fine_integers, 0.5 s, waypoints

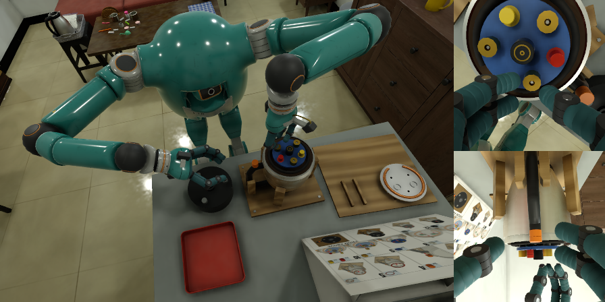R 477 -2 204, 5 84 -54, -100 6 -1, 43, tips 0 -31 146, 12 30 146, -12 30 146. L 457 173 246, -3 4 -100, 60 -80 -6, 16, tips 0 17 145, 12 -16 146, -12 -17 147. Base. Camera 798 20 784, -54 1 -84, 19 97 -11
47740,-227,20436,-15589,16512,8458,4331,0,-3057,14551,1151,2983,14648,-1151,2985,14650,45681,17271,24591,-29269,-9844,284,1618,0,1709,14505,1151,-1573,14607,-1152,-1666,14661,0,0,0

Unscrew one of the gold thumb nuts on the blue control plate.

48217,8980,14048,-16027,16211,8720,4388,0,-3087,14556,1152,2993,14641,-1151,3029,14649,45721,17287,24627,-29276,-9859,287,1625,0,1731,14484,1152,-1609,14619,-1151,-1663,14625,-1,-17,0
